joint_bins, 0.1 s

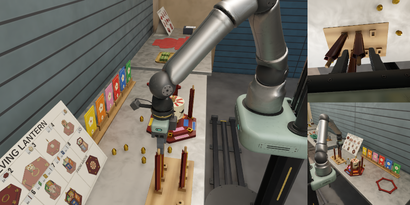R joints -56 33 -17 103 14 46 31, 419 348 994, -1 0 -100, 1 -100 0, 43. Torso joints 595. Base. Camera 322 930 1514, 18 -84 -52, -98 -21 0

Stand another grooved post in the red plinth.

128 128 128 129 128 127 128 7 128 128 128 128
